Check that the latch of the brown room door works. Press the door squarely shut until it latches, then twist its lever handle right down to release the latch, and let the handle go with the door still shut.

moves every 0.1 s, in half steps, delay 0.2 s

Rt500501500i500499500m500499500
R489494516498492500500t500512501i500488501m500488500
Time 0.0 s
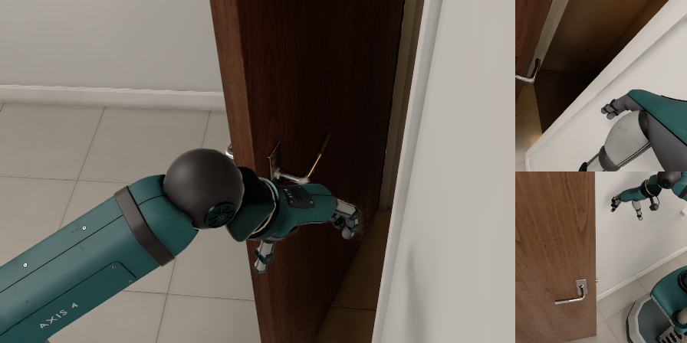C551 R501670361500600501589500546096t515488623i521606624m504606625e404647304

R471484542496480499500t500511501i500487501
R452478563496470499500t500514501i500487501m500488500
R440476572495464497500t500513500i500488500m500488500
R432476573495462497500t500512500i500489500m500488500
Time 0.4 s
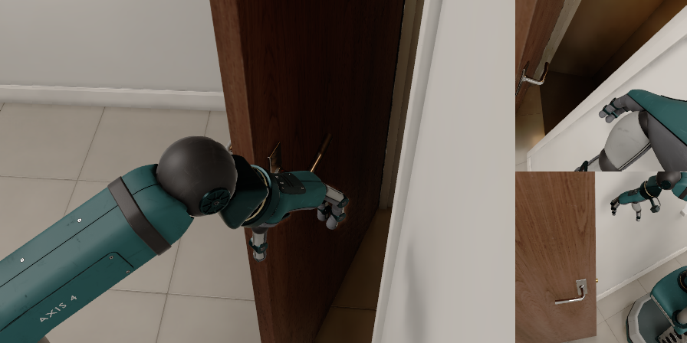C551 R496667367500600498583500556079t515500624i521592626m504595625e405647303

R430476574497462496500t500512500i500490500m500488500
R428480572499462496500t500501500i500501500m500499500
R427482570499462494500t500511499i500494499m500497499
R428484566501464492500t500503500i500495500m500495500
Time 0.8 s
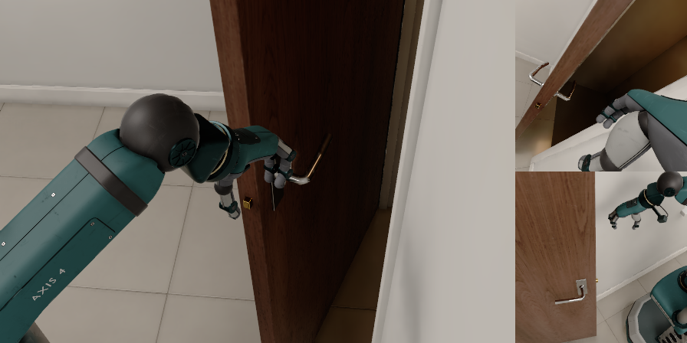C551 R481662382506600496562500578055t515512625i521582626m504583625e407647301

R432488565502464489500t500503500i500495500m500495500
R438492564504464487500t500500501i500498500m500496500
R446496563505466485500t501512498i500493499m500497499
R455502565509468482500t502523495i500485497m500494498
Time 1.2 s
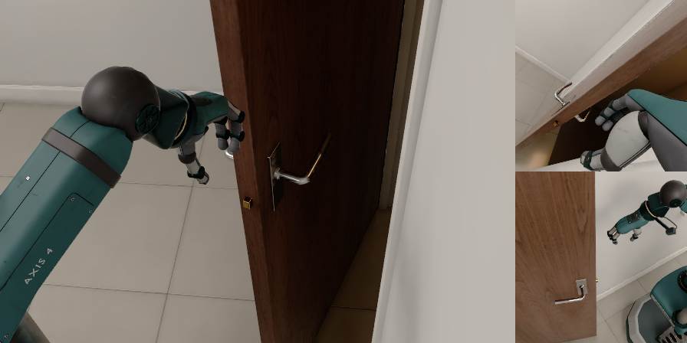C551 R471660393513599498543496590046t515516625i521577625m504578625e410647299

R463508566511468480500t500499500i500501500m500499500
R474516568513472479500m500501501
R482522568516474477500
R490530567518476474500
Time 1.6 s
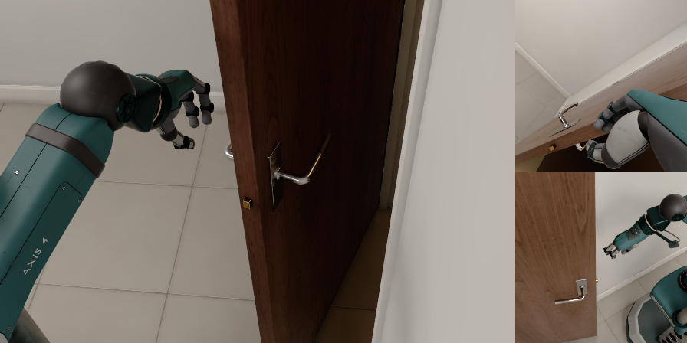C551 R465661406525596509521486597036t516523624i521573625m504575625e411647299

R495534564520480474500
R503538560522482474500t500499500
R506542558523484471500
R509542551523486469500
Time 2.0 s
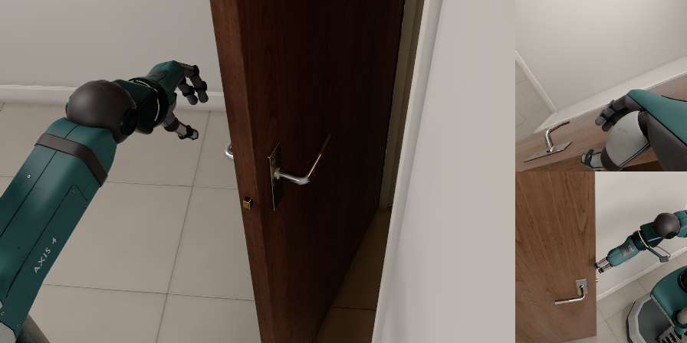C551 R464668419539588525503471596043t515518625i521576625m504576625e412647298

R510544547523488469500
R514544544525490471500
R513546540525492471500
R515544536523494469500
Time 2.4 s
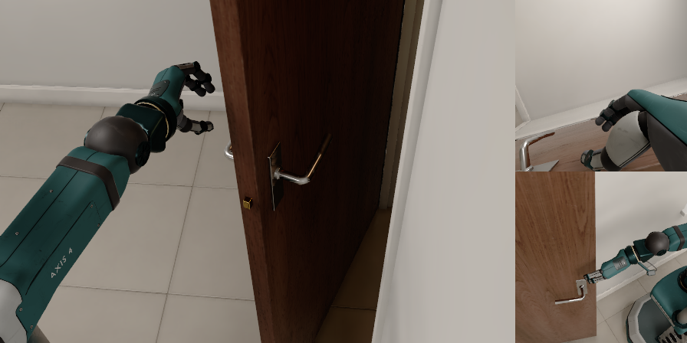C551 R467676430553573543488457589044t515518624i521576625m504576625e413647299

R516542532523496467500
R517542527523496467500
R517542525521498470500
R516538523519500472500
